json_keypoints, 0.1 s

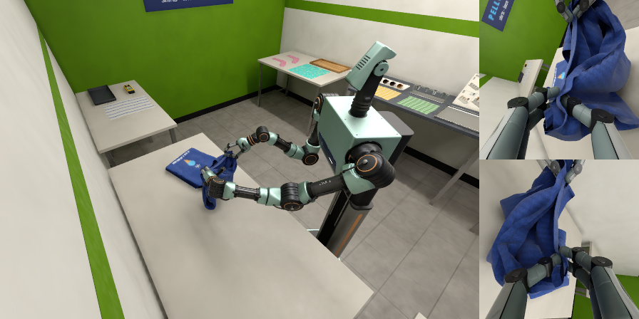R 584 -211 1082, 84 7 -53, 53 -25 81, 0, tips 0 -5 142, 12 8 146, -12 9 146. L 686 -68 1082, 29 -85 -44, -54 23 -81, 0, tips 0 8 144, 12 -7 146, -12 -8 146. Base. Camera 538 749 1895, -2 -75 -67, -100 3 0
{"right": {"points": [482.9, -219.1, 1146.0, 579.0, -208.2, 1074.1, 589.6, -213.2, 1090.3], "thumb": [0.0, -4.5, 142.2], "index": [11.5, 8.1, 145.6], "middle": [-11.5, 8.9, 146.4]}, "left": {"points": [651.7, 33.9, 1134.4, 680.9, -66.1, 1073.9, 691.6, -70.7, 1090.1], "thumb": [0.0, 7.7, 144.4], "index": [11.5, -6.5, 145.6], "middle": [-11.5, -7.5, 145.7]}, "base": [0.0, 0.0, 0.000]}

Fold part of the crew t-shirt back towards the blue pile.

{"right": {"points": [472.3, -214.0, 1133.8, 564.8, -198.2, 1058.2, 576.2, -203.4, 1073.8], "thumb": [0.0, 1.5, 139.7], "index": [11.5, 0.3, 142.4], "middle": [-11.5, -0.5, 142.3]}, "left": {"points": [641.5, 43.0, 1121.8, 666.9, -55.6, 1057.4, 678.4, -60.7, 1073.0], "thumb": [0.0, -2.8, 139.4], "index": [11.5, 2.2, 141.5], "middle": [-11.5, 1.4, 141.8]}}
